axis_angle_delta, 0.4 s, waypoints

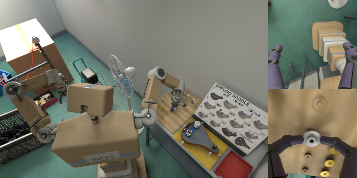R 272 -552 26, 0 0 -100, -65 76 0, 30, tips 0 -25 130, 0 22 130. L 331 238 264, 0 0 -100, 0 -100 0, 126, tips 0 75 146, 0 -74 147. Base. Camera -414 -197 1203, 63 -3 -77, -13 -99 -7

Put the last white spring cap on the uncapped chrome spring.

right position: -1.9 -0.2 3.3; rotation: 0.08 0.06 -0.99 0.5; gripper: 1.5; thumb: 0.0 0.5 -0.3; index: 0.0 -1.0 -0.4
base: 0.0 0.0 0.0
